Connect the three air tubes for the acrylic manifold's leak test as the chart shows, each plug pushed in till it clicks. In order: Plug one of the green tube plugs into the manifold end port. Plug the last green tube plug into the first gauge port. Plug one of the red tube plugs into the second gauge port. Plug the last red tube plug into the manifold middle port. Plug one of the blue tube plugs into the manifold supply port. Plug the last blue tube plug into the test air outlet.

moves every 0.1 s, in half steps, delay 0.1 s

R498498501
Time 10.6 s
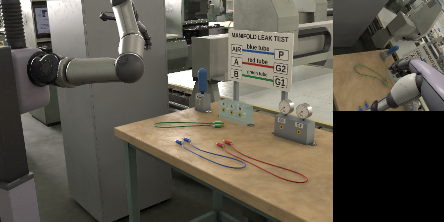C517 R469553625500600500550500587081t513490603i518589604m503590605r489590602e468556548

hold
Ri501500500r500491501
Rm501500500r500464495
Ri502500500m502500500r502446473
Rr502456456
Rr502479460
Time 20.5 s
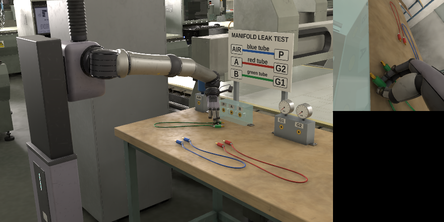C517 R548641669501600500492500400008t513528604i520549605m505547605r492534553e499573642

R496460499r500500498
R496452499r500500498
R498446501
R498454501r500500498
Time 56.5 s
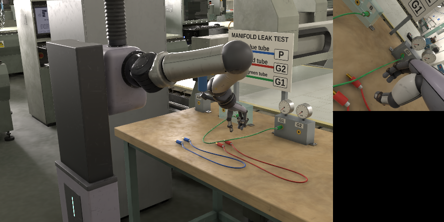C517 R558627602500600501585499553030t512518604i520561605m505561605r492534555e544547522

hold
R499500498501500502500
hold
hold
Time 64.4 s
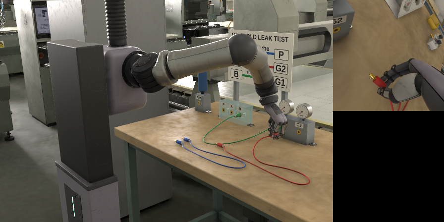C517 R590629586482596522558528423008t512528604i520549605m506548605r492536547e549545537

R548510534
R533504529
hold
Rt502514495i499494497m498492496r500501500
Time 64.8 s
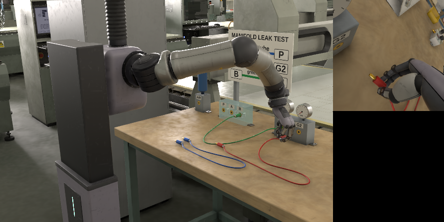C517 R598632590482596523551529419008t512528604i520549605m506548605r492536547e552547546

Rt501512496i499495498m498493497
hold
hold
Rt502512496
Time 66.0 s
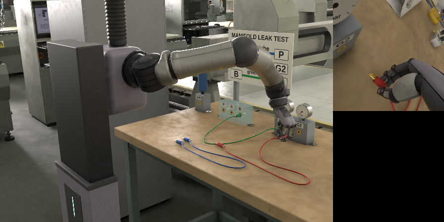C517 R598632590483596523551529419008t511528604i521549605m505548605r492537547e552547546

R506498506t502516494
R521498518500502500500
R533498529i498492497
R540498537498502501500t502517494m499491496
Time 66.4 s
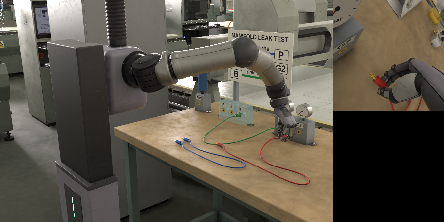C517 R599632591483596524551529419008t512528604i520549605m505548605r492537547e552548548

R543498538
R542498536500502500500
R532496527
R520496514
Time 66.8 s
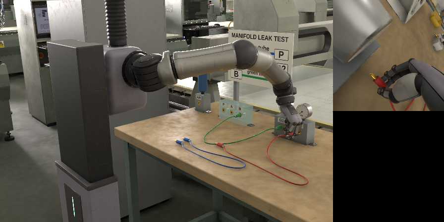C517 R607632597482596523550529418008t512528604i519549605m504547605r492537547e554551557

R506496506
hold
hold
R501500504500496500500
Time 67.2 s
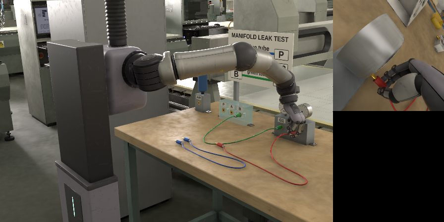C517 R609632599482596524550529418008t512528604i519549605m504547605r492537547e554553560

R503500508500492500500
R503502509500492500500
R501500508
R499500504
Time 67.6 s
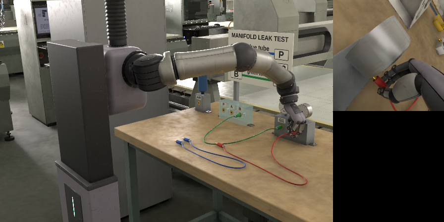C517 R610632600481596523552529420008t512528604i519549605m504547605r492537547e554553561

hold
hold
R498498501
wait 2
R498496501
R499496498
R503496501t501517494i499491497
R503496503
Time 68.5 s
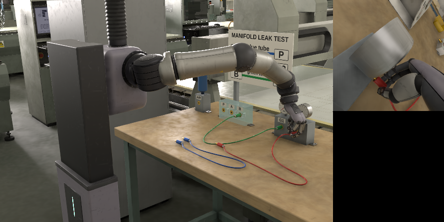C517 R610632600481596523553529420008t512528604i519549605m504547605r492537547e554554562

R504496507
R504496507
R505496509
R506498511
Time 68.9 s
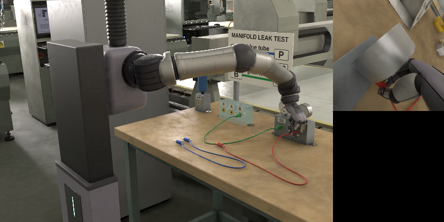C517 R611632601481596523553529420007t510528604i520549605m504548605r492537547e554555563

hold
hold
R503496509
hold
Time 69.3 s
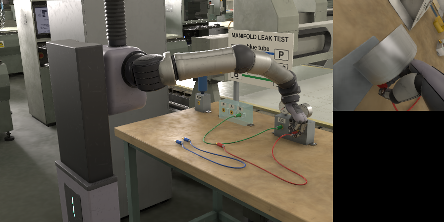C517 R612632601481596522552529420007t509529604i520549605m504548606r492537547e554555564

Rt505516495m501490495
hold
R503496508
R499496504
R499496503
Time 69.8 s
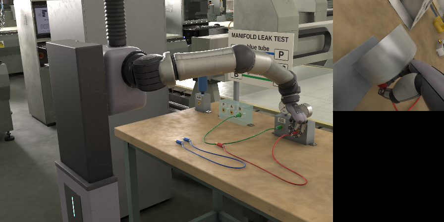C517 R612632601481596522552529420007t510529604i520549605m505548606r492537547e554555564

R498498501
R502498499
Rt505516494
R504496501
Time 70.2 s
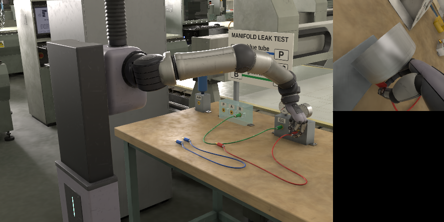C517 R611633601481596523553529420008t510528604i520548605m506548606r492537547e554555563

R504496505
hold
hold
hold
R499496503t506517494m499489494
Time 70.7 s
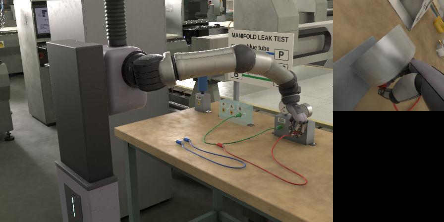C517 R612633600481596522553529420007t510528604i520548605m506548606r492537547e554555563

R493498498
R488498496
R485498493
R485498493t504512497i498494498m498493497
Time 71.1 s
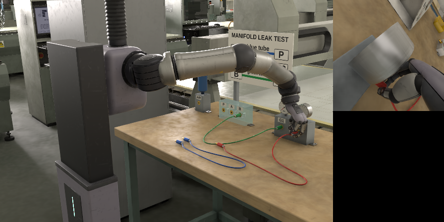C517 R611633600481596523553529420008t512528604i520548605m506547605r492537547e554554562

R490498495
Rt503512496m499494497
Rt502513496
hold
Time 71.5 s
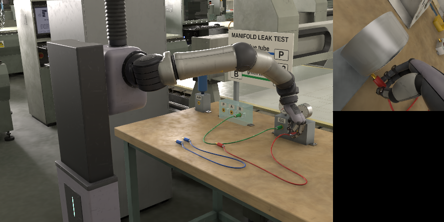C517 R610633599481596523553529420008t513527605i519549605m505546605r492537547e554553560

hold
R500496500502494495500
R501496502506490492500
R501496502509488489500t500513496m500496498
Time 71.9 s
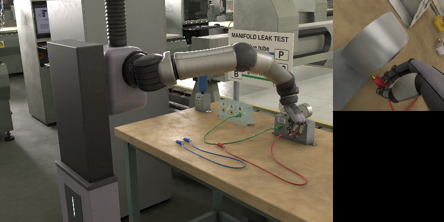C517 R610633599482596523553529421008t514527605i519549605m505546605r492537547e554553560

R501496502507490489500
R501496502506492492500
R499498503503496497500
R498498501
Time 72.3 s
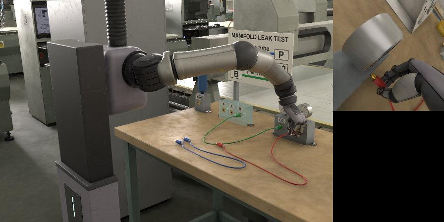C517 R610632600486596526560529425008t512527605i519549605m506547605r492537547e554551556

hold
hold
R499500498
R502500499
hold
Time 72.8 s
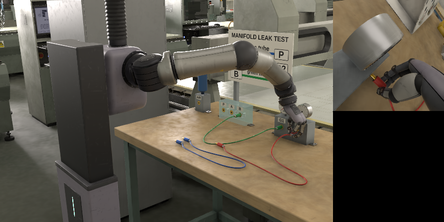C517 R611632600486595526560530426008t512527605i519549605m506547605r492537547e554551556

hold
R498498501
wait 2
R501498502
R504498505
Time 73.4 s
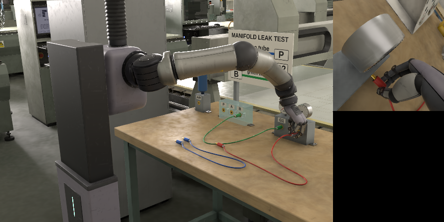C517 R611633600486595526560530426008t512527605i519549605m506547605r492537547e554552556

R504498507500504500500t500513496
R503498509498506501500
R503496509499508503500
R504496511499508503500
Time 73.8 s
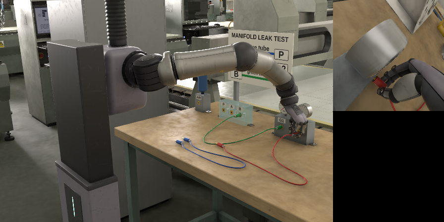C517 R612633600486595526559529425008t511528605i519549605m506547605r492537547e554553558

Ri500493497m499494498
Rt501515495i499492497m499493497
Rt502517494m499492496
Ri498491497
